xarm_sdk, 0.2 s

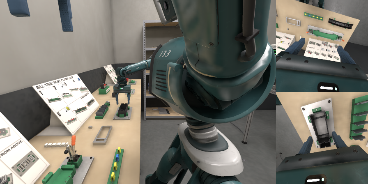R 324 -364 82, 0 0 -100, 100 0 0, 66. L 359 211 456, 0 0 -100, 0 100 0, 110. Base. Camera 193 468 386, 3 -96 -27, -100 -2 -2
right.set_servo_cartesian([323.5, -364.1, 82.2, 179.7, 0.0, 89.8])
right.set_gripper_position(507)
left.set_servo_cartesian([359.2, 211.1, 456.1, -179.9, 0.0, -179.9])
left.set_gripper_position(850)
base.move(0.0, 0.0, 0.0)

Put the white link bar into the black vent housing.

right.set_servo_cartesian([328.3, -355.3, 94.2, 180.1, 0.3, 92.8])
left.set_servo_cartesian([359.5, 211.1, 456.1, -179.9, 0.0, -179.9])
